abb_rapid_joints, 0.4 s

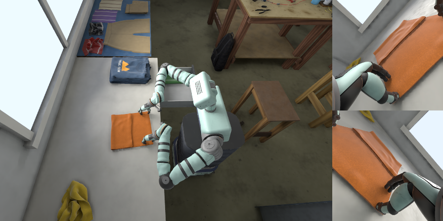R joints 74 65 -60 131 72 -97 107, 503 -145 818, 3 1 -100, 99 11 3, 38, tips 12 14 104, 18 65 105, 3 64 105. L joints 78 47 -63 131 86 -131 143, 476 85 818, 3 0 -100, -99 -11 -3, 38, tips 12 -14 104, 18 -65 105, 4 -65 105. Torso joints 131. Base. Camera 454 526 1932, -9 -53 -85, -100 7 6
T_ROB_R: MoveAbsJ [74.0,65.2,-60.4,131.4,71.5,-97.3,107.2], vmax, fine, tool0;
T_ROB_R: g_MoveTo 37.9;
T_ROB_R: Set_thumb [12.4,13.9,104.1];
T_ROB_R: Set_index [17.8,64.7,105.1];
T_ROB_R: Set_middle [3.3,64.2,105.0];
T_ROB_L: MoveAbsJ [77.7,47.4,-62.6,130.9,85.5,-131.3,143.1], vmax, fine, tool0;
T_ROB_L: g_MoveTo 38.4;
T_ROB_L: Set_thumb [12.4,-13.9,104.3];
T_ROB_L: Set_index [17.5,-64.8,105.4];
T_ROB_L: Set_middle [3.7,-65.2,105.4];
Set_torso [131.5];
Set_base [0.0,0.0,0.0];

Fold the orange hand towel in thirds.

T_ROB_R: MoveAbsJ [73.1,64.9,-60.6,131.0,70.2,-96.6,106.8], vmax, fine, tool0;
T_ROB_R: g_MoveTo 38.0;
T_ROB_R: Set_thumb [12.3,13.7,104.1];
T_ROB_R: Set_index [17.7,64.1,105.2];
T_ROB_R: Set_middle [3.3,64.2,104.9];
T_ROB_L: MoveAbsJ [76.8,47.1,-62.8,130.3,83.9,-130.6,142.1], vmax, fine, tool0;
T_ROB_L: g_MoveTo 38.7;
T_ROB_L: Set_thumb [12.4,-13.6,104.5];
T_ROB_L: Set_index [17.4,-64.9,105.3];
T_ROB_L: Set_middle [3.7,-65.0,105.3];
Set_base [0.1,0.0,0.0];
